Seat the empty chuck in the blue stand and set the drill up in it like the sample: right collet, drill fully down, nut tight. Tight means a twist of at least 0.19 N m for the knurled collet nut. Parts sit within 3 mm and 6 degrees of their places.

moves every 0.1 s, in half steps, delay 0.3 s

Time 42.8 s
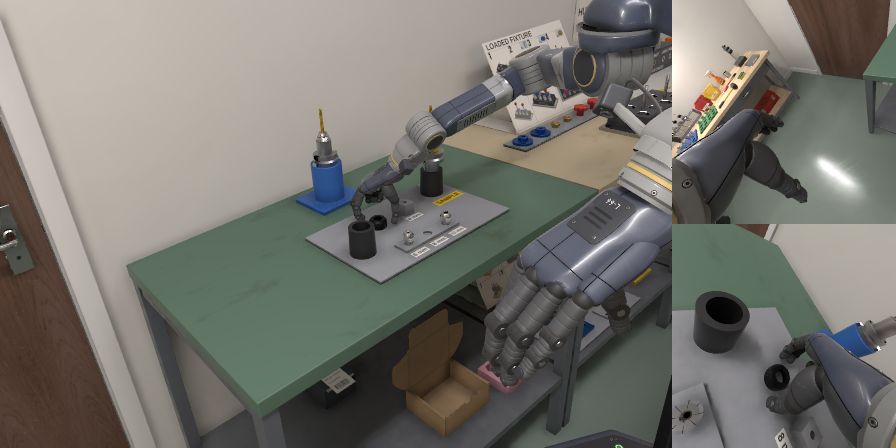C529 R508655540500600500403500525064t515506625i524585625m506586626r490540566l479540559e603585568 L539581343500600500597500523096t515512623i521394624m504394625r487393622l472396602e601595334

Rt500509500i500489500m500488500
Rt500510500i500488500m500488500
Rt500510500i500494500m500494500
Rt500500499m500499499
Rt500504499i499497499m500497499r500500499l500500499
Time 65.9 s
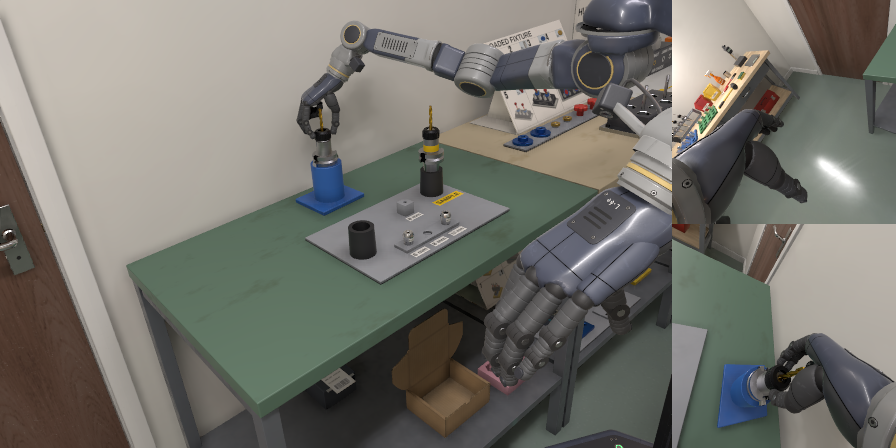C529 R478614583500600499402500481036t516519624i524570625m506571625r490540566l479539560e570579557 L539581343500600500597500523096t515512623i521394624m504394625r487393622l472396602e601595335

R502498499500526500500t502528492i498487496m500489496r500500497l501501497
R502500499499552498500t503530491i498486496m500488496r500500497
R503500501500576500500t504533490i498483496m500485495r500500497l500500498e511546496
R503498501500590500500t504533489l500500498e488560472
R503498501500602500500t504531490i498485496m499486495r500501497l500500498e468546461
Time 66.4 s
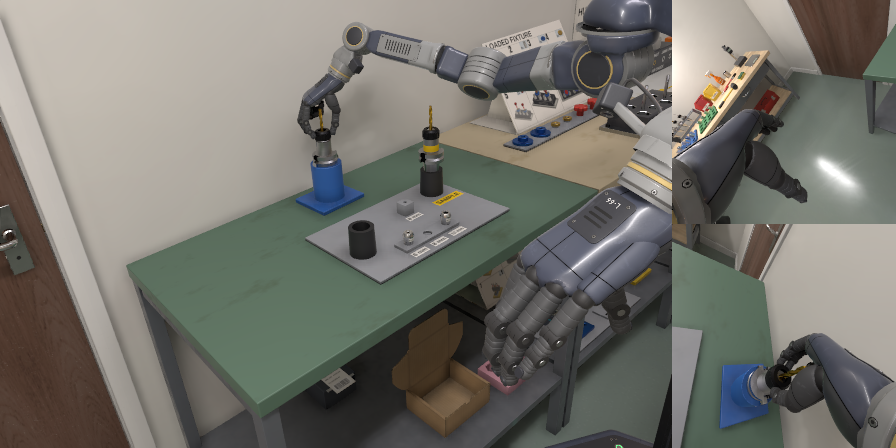C529 R479614583500600500400500496033t515521624i524570625m506570624r490540561l479540555e574583558 L539580343500600500597500523096t515512623i521394624m504394625r487393622l472396602e601595335

R503500501502610499500t503527492i498487496m499489496l500501498
R503500501502612499500t503523494i498489497m499491497
R504500500501608497500t503520495i498491498m500492498r499501499l500501499
R504500500501604497500t503518496i498492498m500493498l500501499
R504498500502590499500t501510498i499495499m500496499
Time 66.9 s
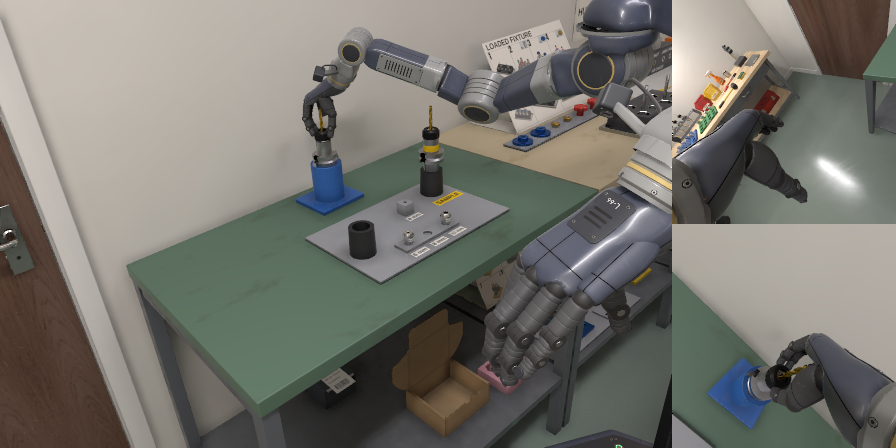C529 R479614583500600499437500577033t515522624i524569625m506570625r490541557l479540552e567591550 L539581343500600500597500523096t515512623i521394624m504394625r487393622l472396602e601595335

R506498499502562499500t500502500i500499500m500499500r501500500l500499500
R506498499499530498500t500499500i501501500m500501500
R504498500499498498500t500498500i500502500m500502500
R504500500500468500500t500497500i500503500m500503500e527524526
R505500501500436500500t501495500i500506500m500506500r500499502l501500501
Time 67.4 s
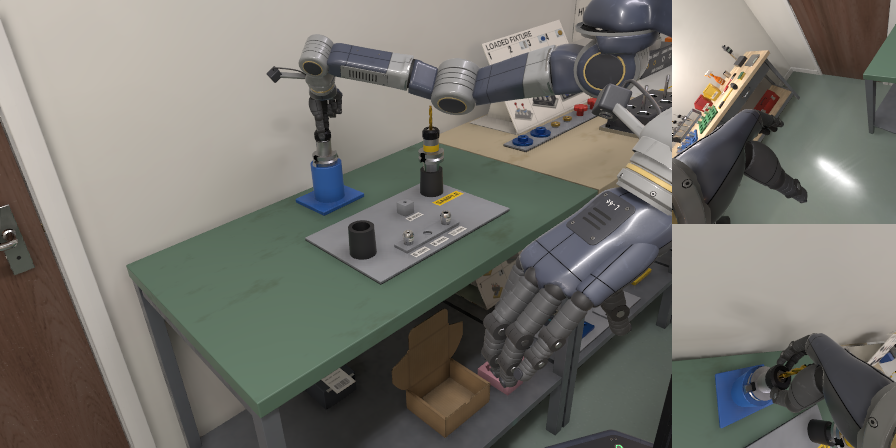C529 R479614583500600500509500600036t514520625i524570625m506571625r490542557l478541551e552579539 L538581343500600500597500523096t515512623i521394624m504394625r487393622l472396602e601595335

R503500501500412500500t501492500i500509500m500508500r500498503l500500503
R502498499498400501500t501495500r499499506l500499503
R502498499498394501500t500498500r499500504l500499505e555528535
R499498498500392500500r500499503
R501498497501394502500t500505500i499496500m500497500r500500504l501500504e528492525
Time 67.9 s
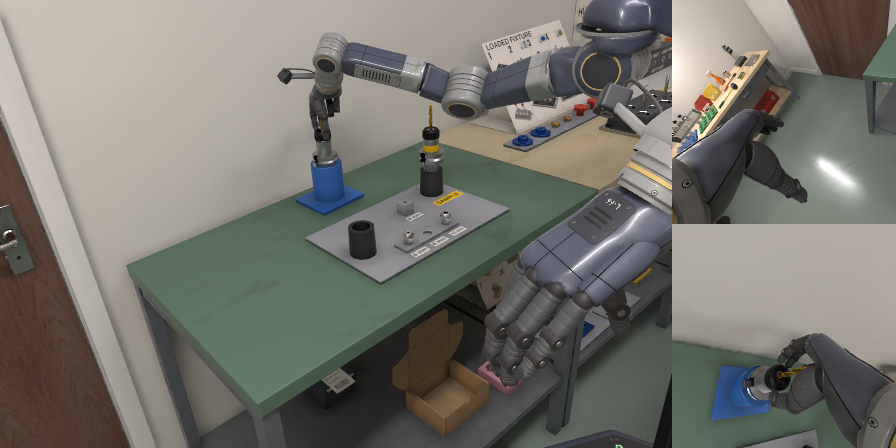C529 R479614583500600500458500591052t515512625i524579625m506579625r491540559l478540554e566591549 L539580343500600500597500523096t515512623i521394624m504394625r487393622l472396602e601595334

R501500497498400501500t500510499r500500503e515472522
R502498499498406501500t500502500i500498500m500498500
R502496499499422503500t500504500i500495500m500495500
R501496497498450504500t500503500i500495500
Ri500495500m500495500
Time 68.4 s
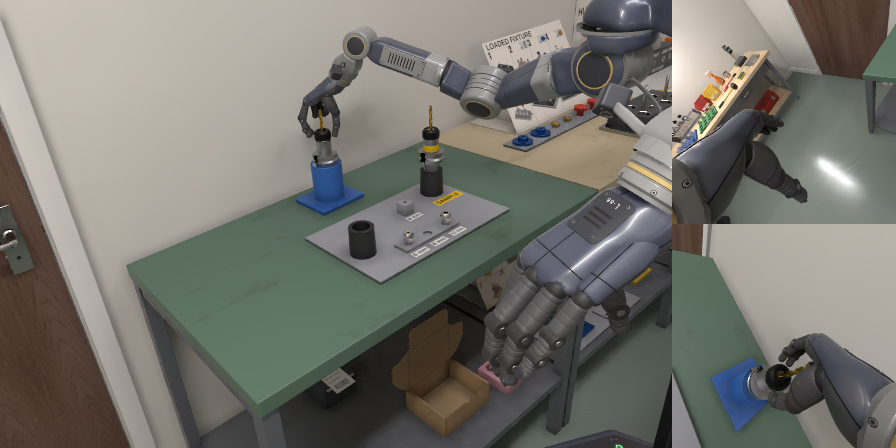C529 R479615583502600500401501515045t515518624i523578625m506578625r490540565l479539559e572587555 L539581343500600500597500523096t515512623i521394624m504394625r487393622l472396602e601595334

R503496498500506500500t500499500i500495500m500495500
R503498498500538500500t500501500i500498500m500498500
R502500499500572500500t501517497i499492498m500494498r500501499l500500499e508560482
R503500501500594500500t503532491i498485496m500487495r500500497l500500497e489564465
R504498500500604500500t505538485i498481494m499484493
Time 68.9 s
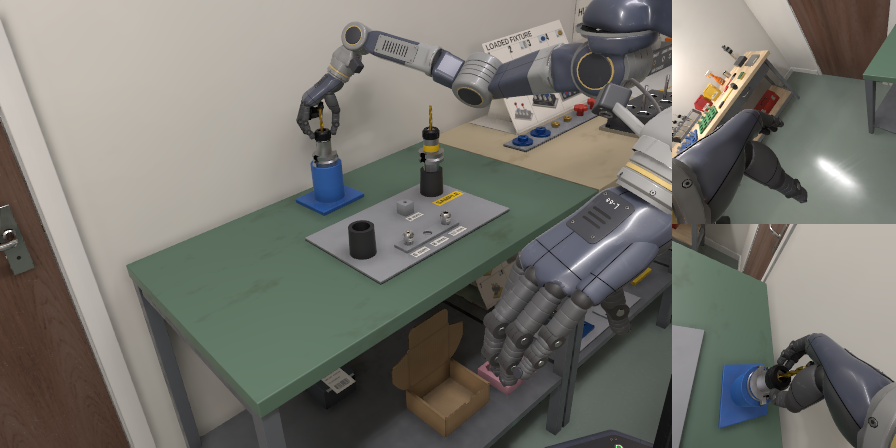C529 R478614583500600500400500491038t515518624i524571626m506571625r490540566l479539559e571586555 L538580343500600500597500523096t515512623i521394624m504394625r487393622l472396602e601595334

R502498499502606499500t505534488i498483495m499486495r500500497l501500497
R502496499502608499500t505533489i498481495m500485495r500500497
R503496501502608499500t505530491i498483496m500487496r500500497l501501498
R503498501502606499500t504526492i498486496m500489496r500500497l500500498
R502496499502598499500t503518496i498491498m500493498
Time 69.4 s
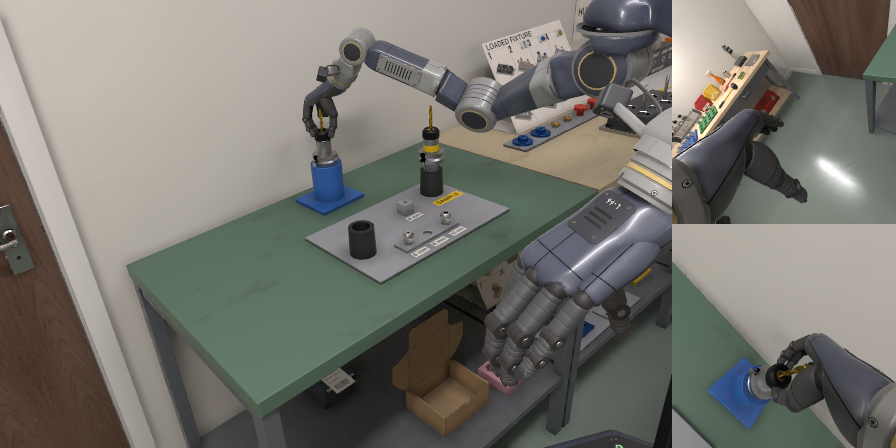C529 R479614583500600499432501573032t514523624i524570625m505569624r490540562l479539556e566595547 L539581343500600500597500523096t515512623i521394624m504394625r487393622l472396602e601595334

R503496498501570497500t501507499i500497499m500498499r500500501l500500501
R504496500501540497500t501500500i500501500m500501500
R504496500502508499500t501499500i500502500m500502500
R504496500500478500500t501498500i500504500m500503500
R503498501500446500500t501497500i500504500m500504500e542544533
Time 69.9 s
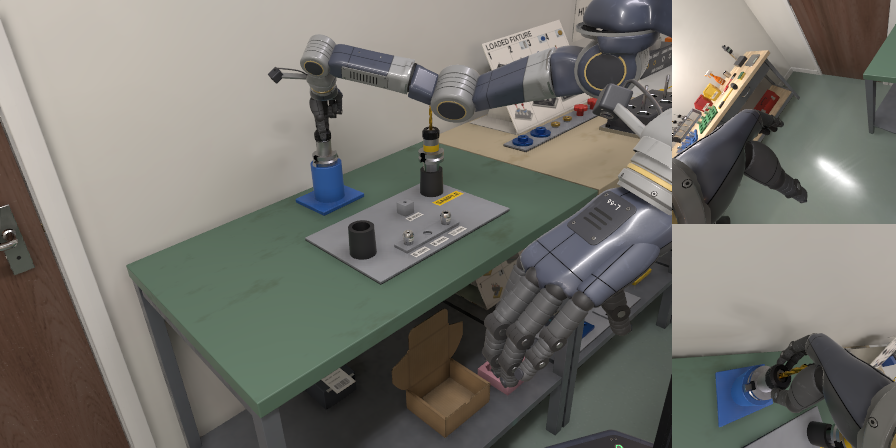C529 R479614583500600499507501600035t513521624i524570625m506570625r491540560l479539554e551581537 L538581343500600500597500523096t515512623i521394624m504394625r487393622l472396602e601595335

R501500502500418500500t501491499i500509500m500510500r500500502l500500502
R502502499498402501500t501493500m500508500r500501503
R502500499498394501500t501496500r499501503
R502498499500392500500r500500502l500500502
R501498497500394500500t500503500i499499500r500500503l500499503e529498527
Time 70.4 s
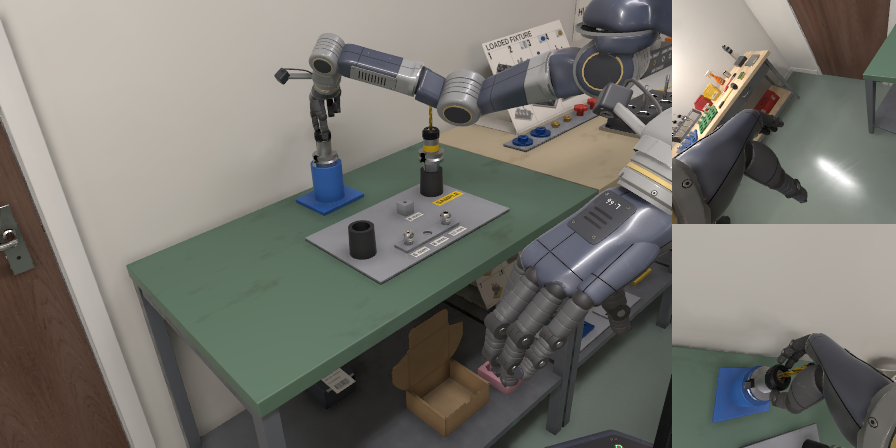C529 R479614584501600500463500593050t514513624i524578625m506578625r491540562l479540556e563593545 L539580343500600500597500523096t515512623i521394624m504394625r487393622l472396602e601595334

R499498498498396501500t500504500
R500496500498400501500t501514499i499494500m500495500r499500500l501500500e498456517
R502496499498414504500t500505500i500494500r499500500l501500500
R502496499498442504500t500503500i500490500m500489500
R501496497499472503500t499497500i500495500m500496500r500500501
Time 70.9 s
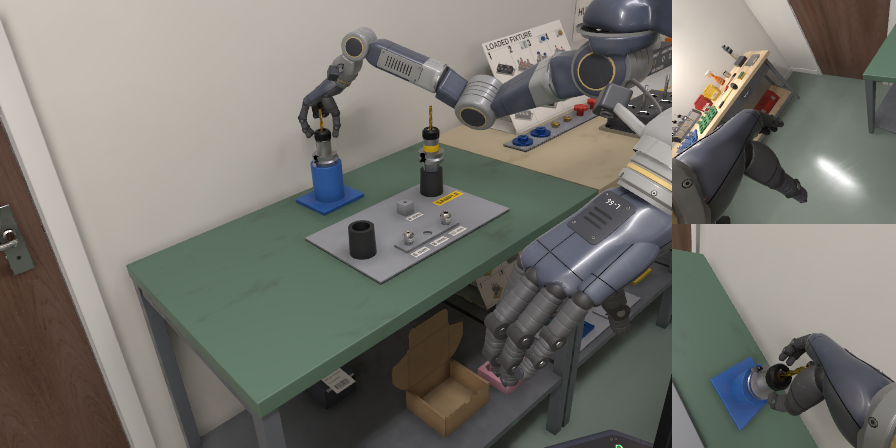C529 R479615583502600500402502520051t515515624i523580625m506581625r490541566l479539560e569591552 L539580343500600500597500523096t515512623i521394624m504394625r487393622l472396602e601595334

R502498496500502500500i500495500m500496500
R502500496500532500500t500506499i500497499
R503500498500568500500t502523495i499490497m500491497r500500497l500501498e506560478
R505498501500596500500t503536489i498484495m499485494l500500497
R504498502500606500500t504538487i498481494m499483493r500500497l501500497
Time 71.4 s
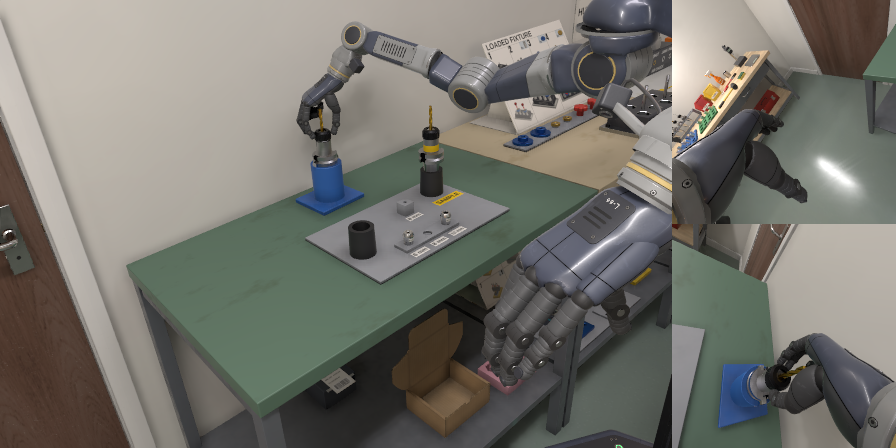C529 R478614583500600500401500490039t515517624i523570626m506571625r490540566l479539560e568588552 L538581343500600500597500523096t515512623i521394624m504394625r487393622l472396602e601595334

R503496501502606499500t504538486i497479494m499481493r500500497l501500497
R504498502500608500500t504536487r500500497
R504498502500608500500t503533489i498481495m500483494r500500497l500500498
R505498501502606499500t502527492i499486496m501488496r500501497l500500498
R506498499502598499500t501518496i499491498m500492498r500500498
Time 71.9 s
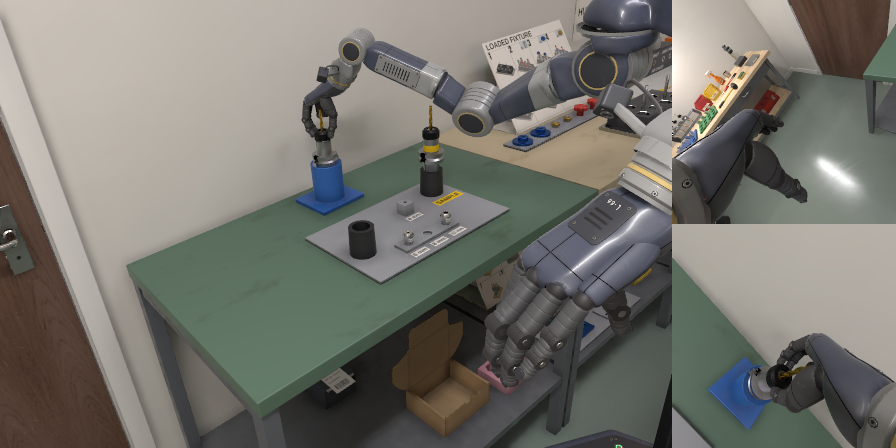C529 R479615583500600499431501572032t515522624i523569625m505570624r490540562l479539556e564596544 L539581343500600500597500523096t515512623i521394624m504394625r487393622l472396602e601595334

R506498499502572499500t501507499i499497499m499497499r500500501l501500500
R506498499502542499500t500499500i499501500m499500500l500500501
R506498499500510500500t500499500i499502500m499501500
R504498500500482500500t500498500i499503500m500503500l500500501
R503498501500448500500t500497500i499503500m500504500
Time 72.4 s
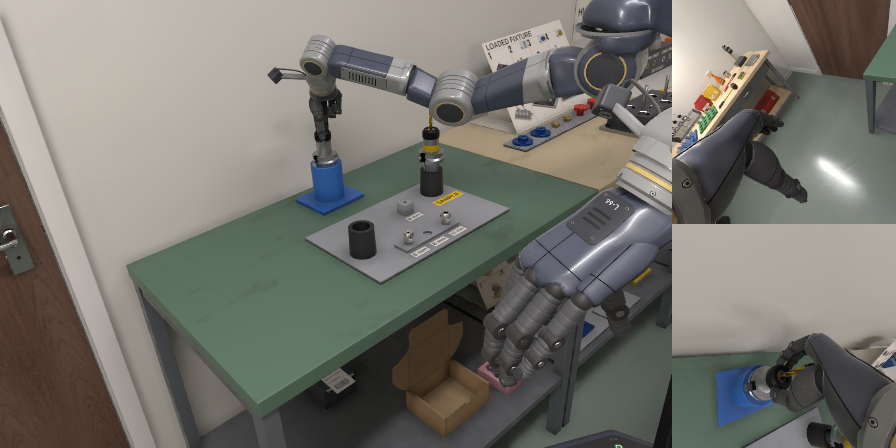C529 R479614583500600500507500600035t515520624i524570625m506570625r490540560l479539554e551583535 L538581343500600500597500523096t515512623i521394624m504394625r487393622l472396602e601595335

R503498501498418501500t500491500i500509500m500509500r500500502l501500502
R502500499498402501500m501508500r500500503l500500503e560556539
R500498500498394501500t500496500r500500504
R499498498498390501500t500501500r500500502l500500502
R499496498499390503500t500503500i500499500m500499500r500500503l501500502
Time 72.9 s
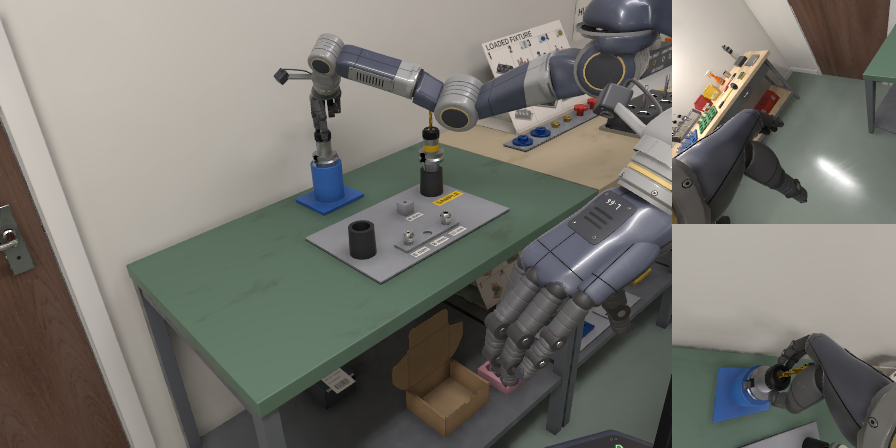C529 R479614583501600499465501594050t515513625i523578625m505578625r490540562l479539556e561594542 L539580343500600500597500523096t515512623i521394624m504394625r487393622l472396602e601595334

R501496497499392503500t500506500i500498500m500498500r500500502
R501496497499396503500t501519497i500491499m500492498r500500499l500500499e500454523
R499496498499414503500t500507500i500492500m500492500r499500500l500500501
R502496499498444504500i500499500m500499500r500500501l500500501
R500494496498468504500t500512498i500496499m500496499r500500499l500500499
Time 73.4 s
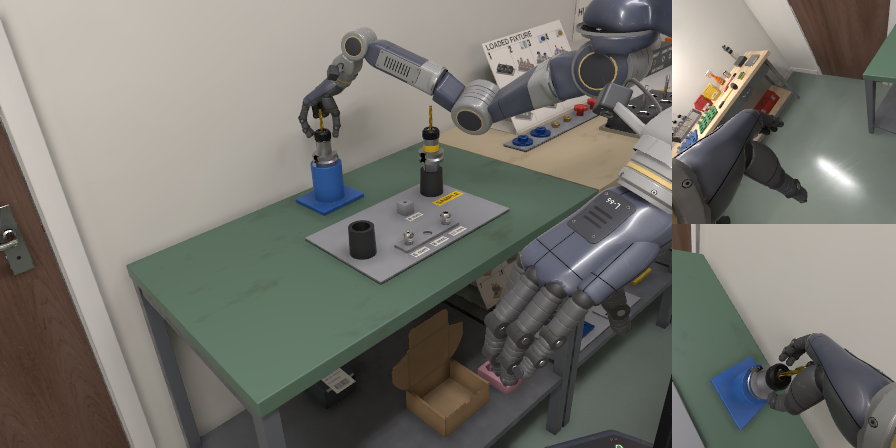C529 R479615583502600500402502519049t516515624i523579625m506579625r490540566l479539559e567592549 L539580343500600500597500523096t515512623i521394624m504394625r487393622l472396602e601595335

R501496497t501528491i499488497m500489496r500500497l501500497
Rt503537486i498483496m499484495
Rr500500497l501501497
Rt503537485i498481495m499482494r500500497
R499496498501506502500t502536486l500500498
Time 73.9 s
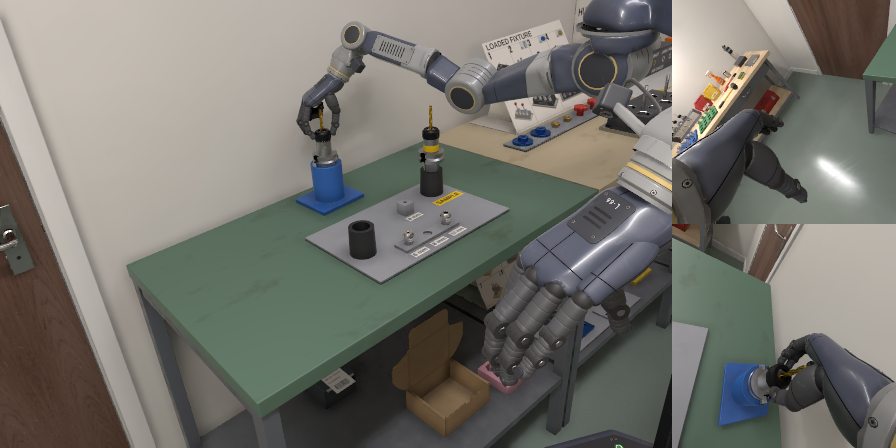C529 R479615583501600500402501481034t516523624i524572624m506572624r490540564l479539557e564585550 L539580344500600500597500523096t515512623i521394624m504394625r487393622l472396602e601595335

R500498500501516502500t502534487i498483496m500484495r500500497l500500498
R500498500500540500500t502531489i498486497m501487496l500500498
R500498500499574498500t501527491i499488497m501489497r500501497l500501498e509552483
R501498502500598500500t500523494i499490498m500491498l500501498
R501498502500610500500t500520495i499491498m500492498
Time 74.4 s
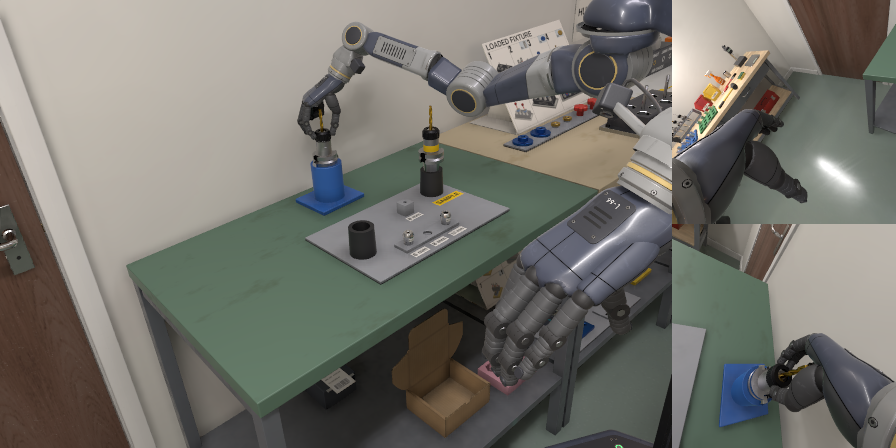C529 R479614583500600500401500490033t517523624i523571625m505571624r490540559l479540554e566590550 L539580343500600500597500523096t515512623i521394624m504394625r487393622l472396602e601595335

R501498502502612499500t500519495i499492498m500493498r500501499l500501499
R503500501502612499500t501518495i499493498
R504498502503610501500t502520495i499492499r500501499
R504498502503608501500t502523493i498490498m499490497r500501499
R505498501502598499500t501518496i499492499m500493498
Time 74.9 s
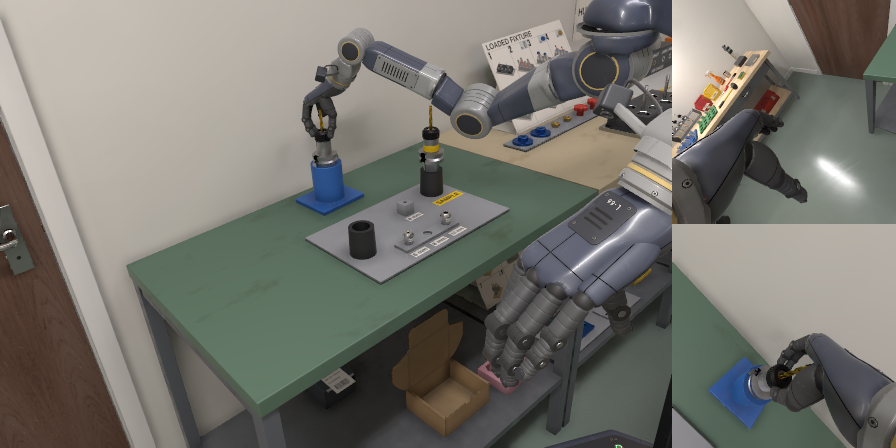C529 R479614583501600499433501574034t515522624i524571625m506572624r490541557l478541551e563597543 L539581343500600500597500523096t515512623i521394624m504394625r487393622l472396602e601595334

R505498501502568499500t500505499i500498499m500498499
R505498501500534500500t500499500i500501500m500501500r500499501
R505498501500504500500t500498500i500503500m500503500
R504498500500476500500t500498500i500504500m500504500
R503498501500442500500t500496500i500505500m500505500e540550530
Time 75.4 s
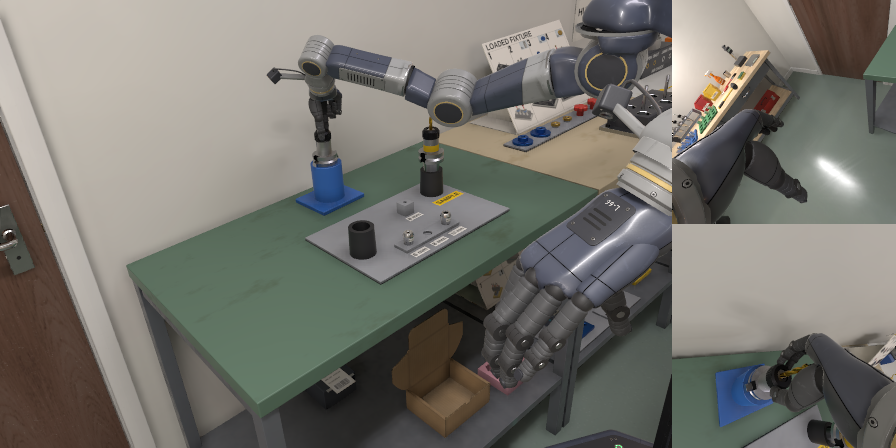C529 R479614583500600500508500600035t515521624i524571625m506572624r490542556l478542551e550583534 L538581343500600500597500523096t515512623i521394624m504394625r487393622l472396602e601595334

R501498502500416500500t499492500i500507500m500506501r500500503l500500503
R502500499500400500500t499492500m500505501r500499504l500499504
R501498497498392501500t500496500r499501505l501498506
R501498497498390501500t500500499r500499505
R499498498499390503500t500504500i500497500m500497500r500499505l501499504
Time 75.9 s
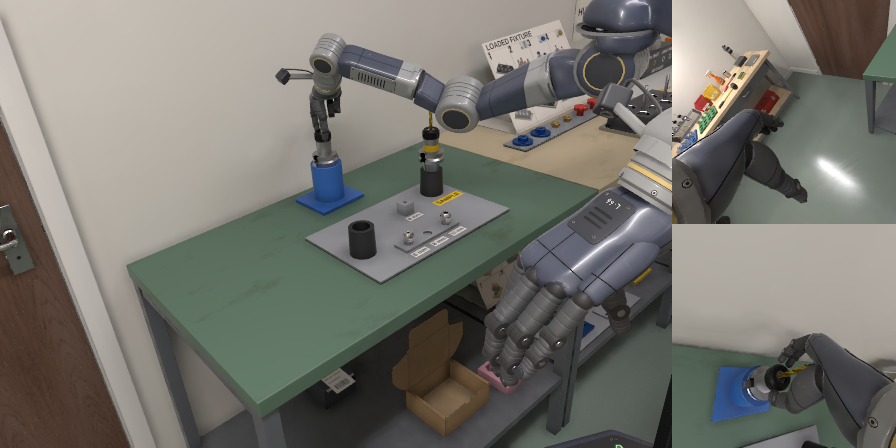C529 R479615584501600500462500592050t515513624i524579625m506579625r490541559l478541553e561595542 L539580343500600500597500523096t515512623i521394624m504394625r487393622l472396602e601595335

R499498498499394503500t500508499i499497500
R499496498499398503500t500502500i500499500m500498500e498446529
R501494497499418503500t500508500i500495500m500495500
R503494498499448503500t500504501m500495500
R502496496499480503500m500495500
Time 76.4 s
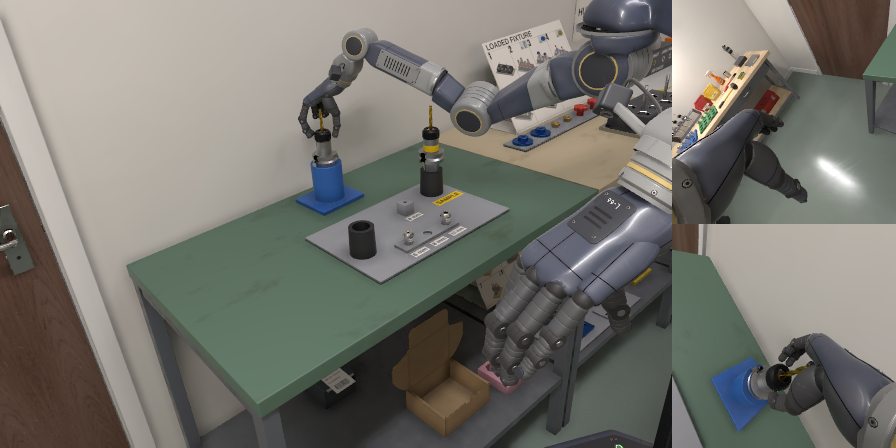C529 R479615583501600500401501516047t515516624i524578625m506578625r490540566l479539559e566592549 L539580343500600500597500523096t515512623i521394624m504394625r487393622l472396602e601595335

R502498499498510501500t500498500i500496500m500495500
R502500499500544500500i500496500m500496500e506540487
R503500501502580499500t500502500i500499501m500499500
R504498500500600500500t501519497i499494499m500493498r500501498l500500499
R503496498500606500500t503533490i498487496m499486494r500500497l500500497
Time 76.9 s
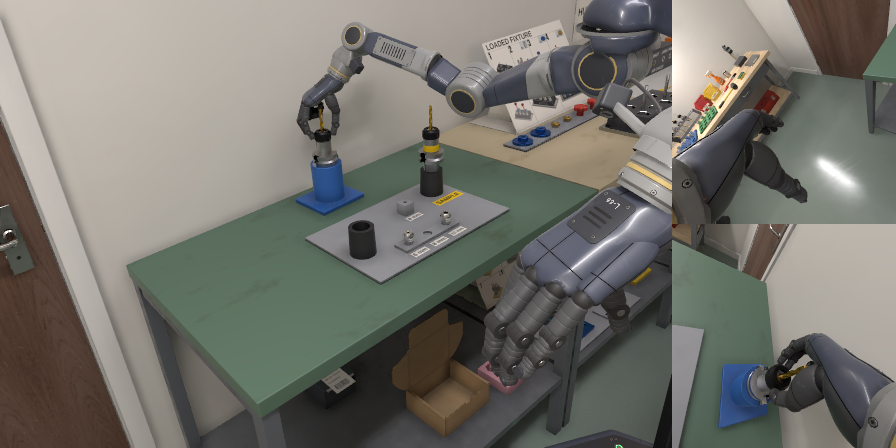C529 R479615583500600500400500492038t515518625i524572625m506571625r490540566l479539559e566590549 L539580343500600500597500523096t515512623i521394624m504394625r487393622l472396602e601595334

R503496498500610500500t505539486i498482494m499482492r500500497
R502496499502610499500t505533489i498484496m499484494r500500497l501500497
R502496499502608499500t504530490i498485496m500486495r500500497
R502496499502604499500t504527492i498487497m500488496r500500497l501501498
R502496499502590499500t502516497i499493499m500493498r500500499l500500499
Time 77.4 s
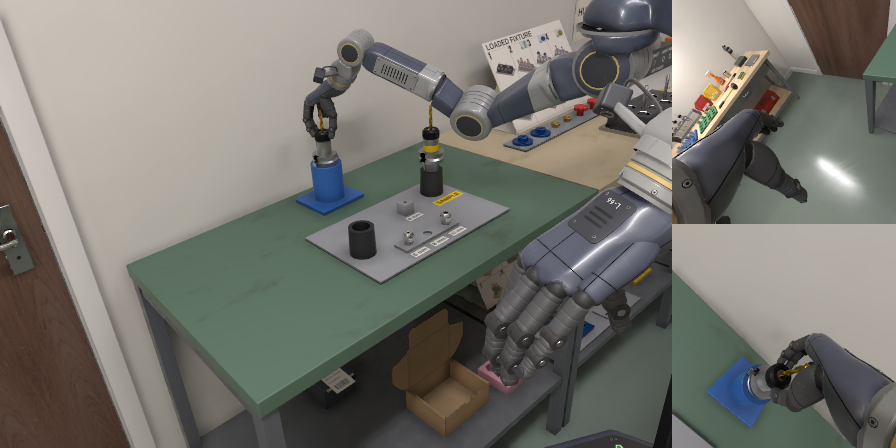C529 R479615583500600499437501577033t514522624i524571625m506570625r490540563l479539557e562597542 L539580343500600500597500523096t515512623i521394624m504394625r487393622l472396602e601595335

R503494501502562499500t501503500i500499500m500499500r500500501l500500501
R503494501502530499500t501499500i500501500m500501500
R503496501500498500500t501499500i500503500m500502500
R504498500500468500500t501498500i500504500m500503500r500500501
R504500500500436500500t500495500i500506500m500506500r500500501l500500501
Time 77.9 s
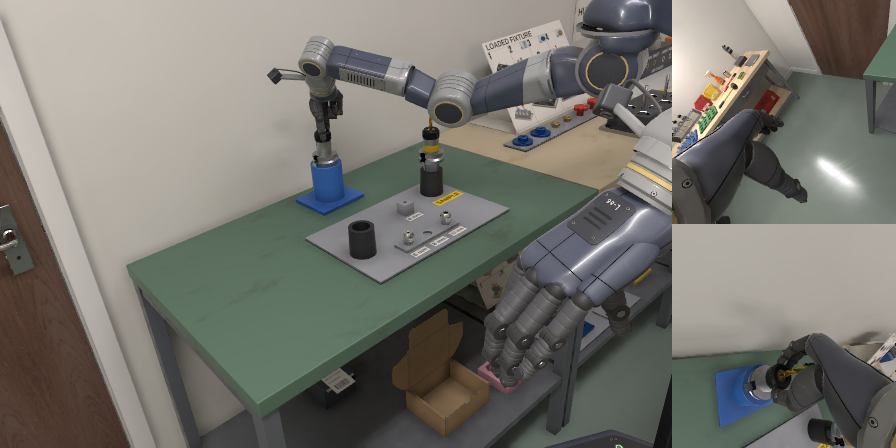C529 R479615583500600500509500600036t513519625i524571625m506571625r490540561l479540555e550583534 L538581343500600500597500523096t515512623i521394624m504394625r487393622l472396602e601595335

R503500501499412498500t500491499i500507500m500508500r500500502l500500502e554560533
R503498501500400500500t501494500m500507500r500500502
R502498499498394501500t501498500i500503500r500500502l500500502
R499498498498390501500r500500502
R499498498498390501500t500506500i500496500m500496500l500499502
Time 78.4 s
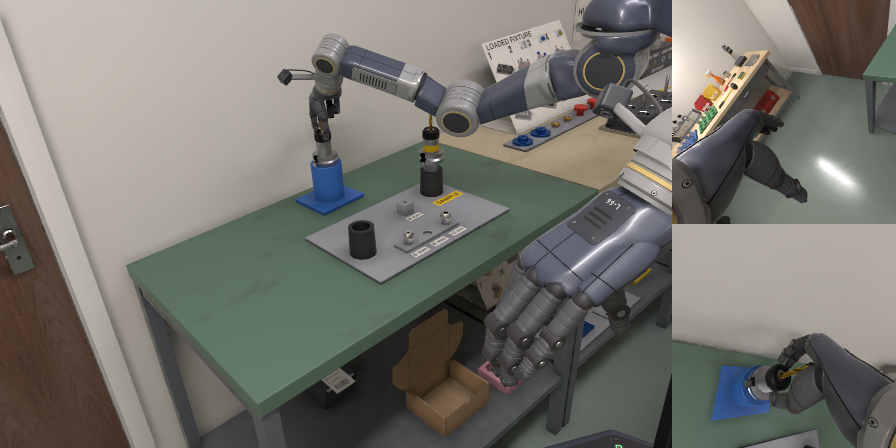C529 R479615584501600500458500591052t514512624i524579625m506579625r491540563l479540557e561597541 L539581343500600500597500523096t515512623i521394624m504394625r487393622l472396602e601595334

R501498497498392501500t501511499m500495499l500500501
R501496497499398503500t500503500i500497500m500497500e494440529
R502496499499426503500t500504500i500495500m500495500
R502496499498458501500t500498500i500495500
R501498495498490501500i500495500m500495500
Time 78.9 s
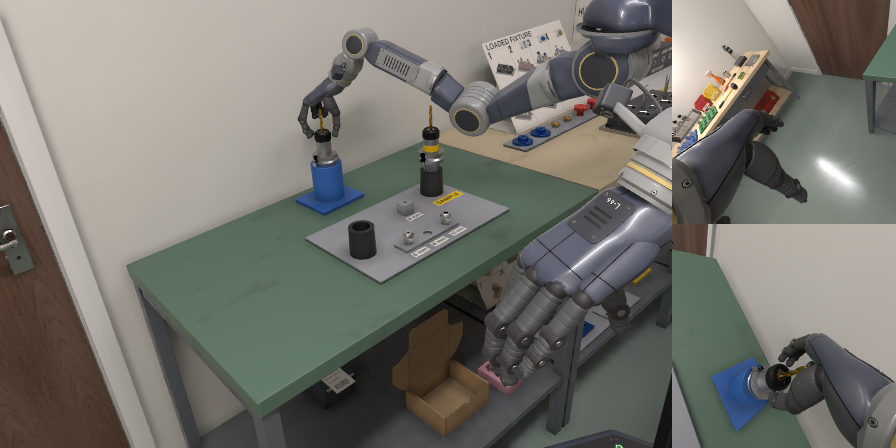C529 R479615583501600500401501511044t515518624i524577625m506577625r491540565l479539559e565591548 L539580343500600500597500523096t515512623i521394624m504394625r487393622l472396602e601595334

R502498496498518501500i500495500m500495500
R504500500500556500500t501513498i499494499m500495499l500500499e509552483
R504500500500588500500t502529493i498488497m500489496r500500498l500500497
R504498500500604500500t504540486i497481494m500483493r500500497l501500497
R503498501500608500500t505536487m500484493
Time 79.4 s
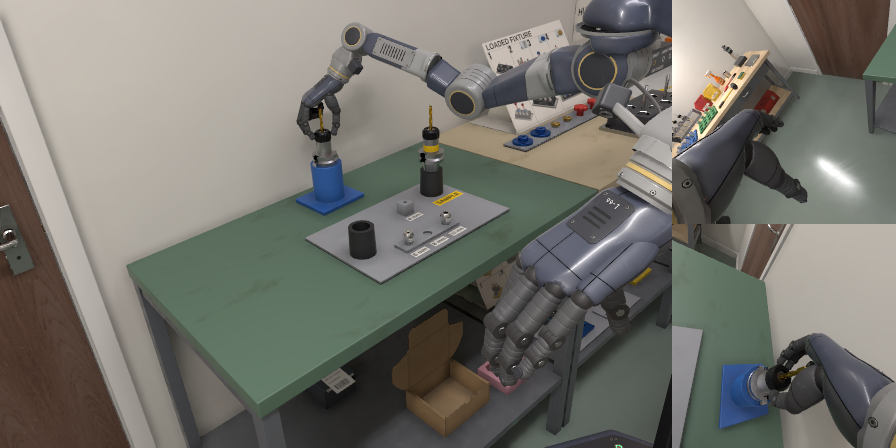C529 R478615583500600500400500496038t515517624i524571626m506571625r491540566l478539559e565592548 L538581343500600500597500523096t515512623i521394624m504394625r487393622l472396602e601595334

R502498499502610499500t505535488i498480494m499483494r500500497l501501498
R502498499502610499500t505532490i498482495m499485495r500500497l500500498
R503498501502608499500t504527492i498485496m500488496l500500498
R504498500502604499500t504522494i498488497m500491497r500500498
R504498500502582499500t502511498i499494499m500495499r500500499
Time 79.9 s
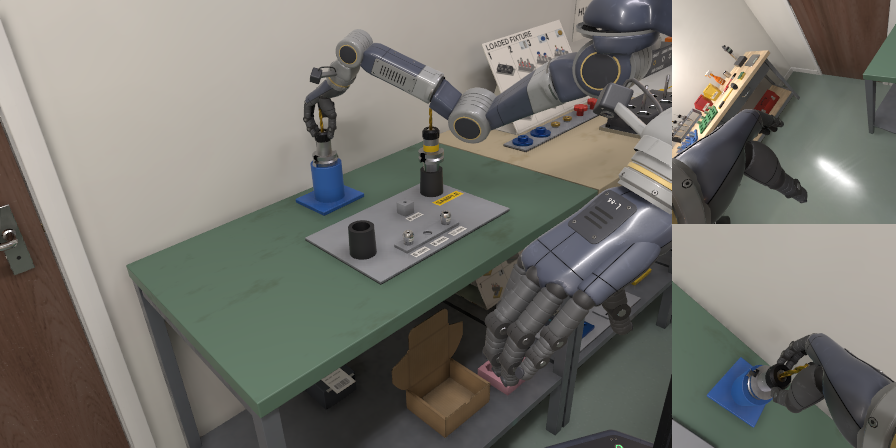C529 R479615583500600499442500581032t514522624i524570625m506569625r491540562l479540555e561597540 L539580343500600500597500523096t515512623i521394624m504394625r487393622l472396602e601595334

R504498500499552498500t500501500i501500500m499500500r500500501l500500501
R504498500499518498500t500499500i500502500m500501500
R504498500500490500500t500498500i500503500m500503500
R503498501500458500500t501497500i500504500m500503500
R501498502500428500500t501492500i500508500m500508500r500500502l500500501e546558531
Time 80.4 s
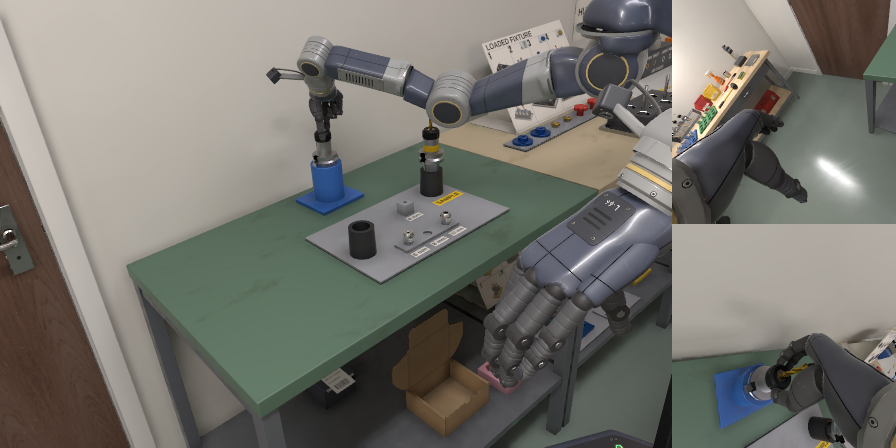C529 R479615583500600499510501600035t513520624i524571626m506570625r491540560l479540555e550584533 L538581343500600500597500523096t515512623i521394624m504394625r487393622l472396602e601595335

R502500499500408500500i500508500m500509500r500500503l500500502
R502500499500396500500r499501503
R502498499498392501500t501499500r499500502l500500502
R502498499498390501500m501501500r500500502l500500502
R499496498499390503500t501504500i499499500m501499500r500500502l501499502
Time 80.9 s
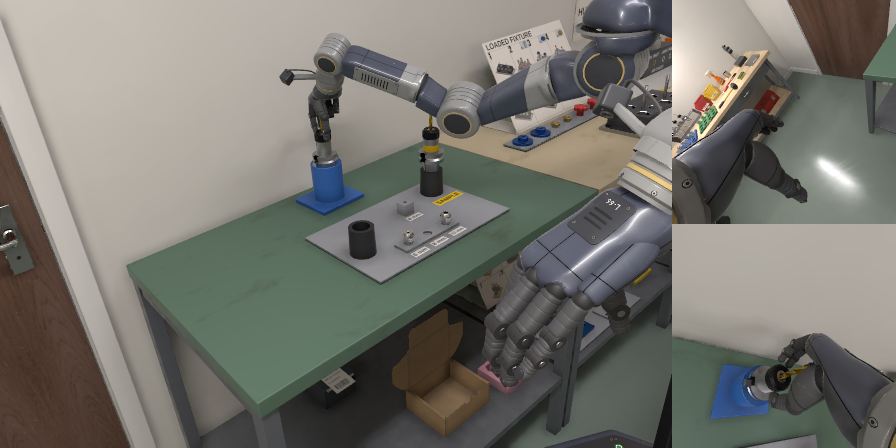C529 R479615583501600500453501588053t514512624i524580626m506579625r491540563l478540556e561598541 L539580343500600500597500523096t515512623i521394624m504394625r487393622l472396602e601595334

R500496500499392503500t501515499i499494499m500494499r500501500l501499500
R502496499499404503500t500506500i500494500m500494500r500500501l500500501
R501496497499434503500t500503500i500490500m500490500l500500501
R501496497498464501500t499506499i500498500m500498500r500500499l500500501
R501498497498486501500t500520496i499494499m500494498r500500497l500500498
